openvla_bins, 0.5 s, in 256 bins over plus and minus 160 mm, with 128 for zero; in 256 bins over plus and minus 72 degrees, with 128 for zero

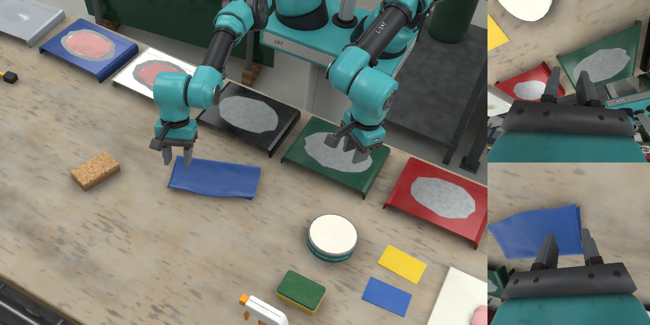R -165 -10 1574, 1 85 52, -98 -8 16, 41. L 262 -26 1469, -8 66 75, -45 -70 56, 30. Camera 2131, 4 -66 -75

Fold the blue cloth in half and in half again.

126 136 138 128 128 128 110 148 129 127 129 126 122 80
